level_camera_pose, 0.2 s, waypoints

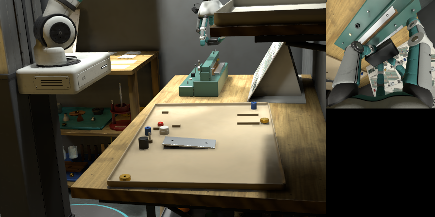R 187 254 1765, 10 99 -4, 95 -11 -31, 38, tips 0 -29 146, 89 -29 145, 15 21 145, -15 21 146, -89 -29 145. Base. Camera 438, -2 29 96, 100 6 0
R547564691510599496595489469038t500500500i500500500m500500500r500500500l500500500 B500500500

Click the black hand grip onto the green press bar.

R548562707510600498596490475024t500524487m497482492r504481492
